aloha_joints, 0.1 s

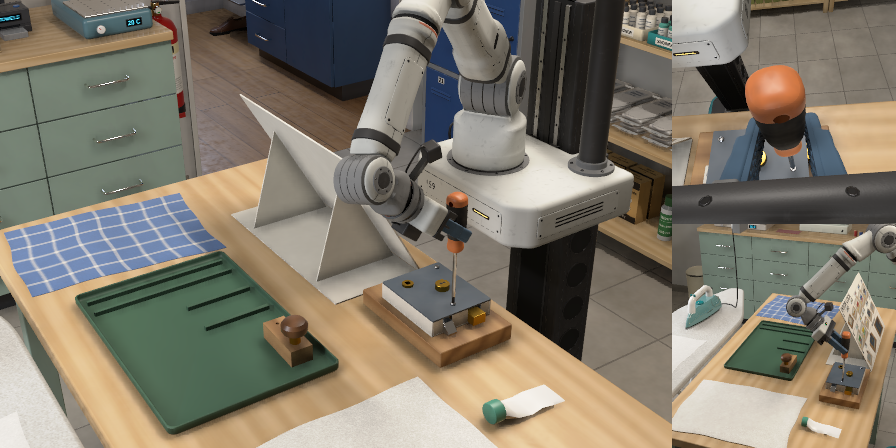R joints -31 41 92 23 94 22, 386 295 210, -79 -2 -62, -1 100 -2, 32. Torso joints 609. Base. Camera 1240 1314 933, -46 -75 -47, -84 54 -2
[-0.540, 0.720, 1.612, 0.397, 1.644, 0.386, 0.29, 0.609, 0.000, 0.000, 0.000]

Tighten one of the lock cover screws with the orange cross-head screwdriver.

[-0.511, 0.700, 1.659, 0.455, 1.590, 0.430, 0.01, 0.609, 0.000, 0.000, 0.000]
